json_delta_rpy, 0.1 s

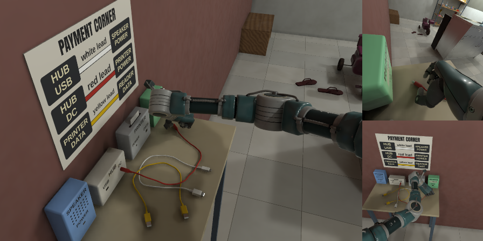R 672 -379 21, 29 -17 -94, -51 -86 0, 17, tips 17 24 107, 17 69 108, 6 43 74, -10 40 66, -21 39 59. Base. Camera 286 395 702, 34 -72 -61, -90 -43 0

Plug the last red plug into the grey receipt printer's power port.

{"arm": {"position": {"x": -0.1, "y": -0.6, "z": -6.0}, "rotation": {"roll": 0.0, "pitch": -0.1, "yaw": -0.6}}}
